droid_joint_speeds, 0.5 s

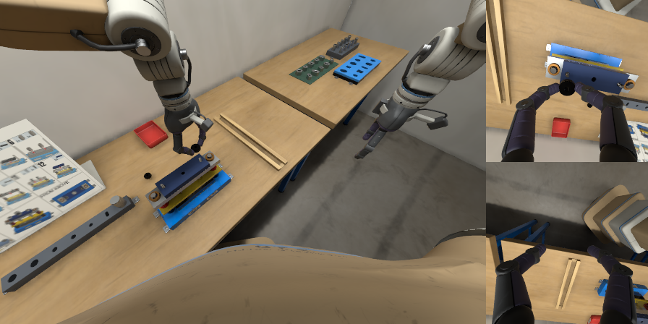R joints 136 58 -130 117 -79 19 8, 331 -400 235, 0 0 -100, -71 71 0, 68, tips 0 -43 146, 0 42 147. L joints 118 1 -112 86 -70 28 134, 399 78 234, 0 0 -100, -76 65 0, 21, tips 0 19 145, 0 -18 146. Torso joints 540. Base. Head -9 56. Camera 89 -13 597, 55 -8 -83, -15 -99 0

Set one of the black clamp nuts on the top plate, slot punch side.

[0.00, 0.00, 0.00, 0.00, 0.00, 0.00, 0.00, 0.47, 0.000, 0.000, 0.000, 0.000, 0.000, 0.000, -0.07, 0.00, -0.02, 0.02, 0.03, -0.08, 0.02, 0.95, 0.000, 0.000, 0.000, 0.000, 0.000, 0.000, 0.000, 0.000, 0.000, 0.002, 0.00, 0.00]
